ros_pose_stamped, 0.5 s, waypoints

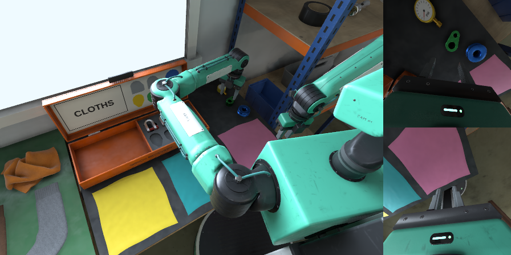R 300 -68 168, 0 0 -100, -1 -100 0, 27. L 625 47 94, -1 0 -100, -68 -74 1, 59. Base. Camera -92 422 842, 58 -16 -80, -19 -98 6
right_pose: {position: {x: 0.3002, y: -0.0677, z: 0.1683}, orientation: {x: -1.000, y: 0.003, z: 0.001, w: 0.002}}
right_gripper: {position: 0.0271}
left_pose: {position: {x: 0.6248, y: 0.0472, z: 0.0941}, orientation: {x: 0.932, y: -0.363, z: -0.004, w: 0.001}}
left_gripper: {position: 0.0590}
base: {forward: 0.0000, left: 0.0000, turn_left: 0.000}

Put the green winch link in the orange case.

right_pose: {position: {x: 0.3001, y: -0.0677, z: 0.1674}, orientation: {x: -1.000, y: 0.003, z: 0.002, w: 0.001}}
left_pose: {position: {x: 0.6436, y: 0.0170, z: 0.0756}, orientation: {x: 0.911, y: -0.413, z: 0.001, w: 0.000}}
left_gripper: {position: 0.0560}
